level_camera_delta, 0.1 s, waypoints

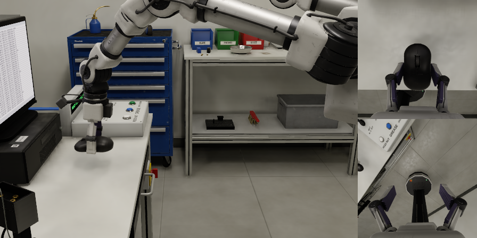R 63 116 1408, 0 100 0, 71 0 71, 96. L -244 443 1081, -9 100 0, 3 1 100, 60. Camera 625, 0 32 95, 100 0 0

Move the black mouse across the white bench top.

R500500500500500500500 L507500559500498500490
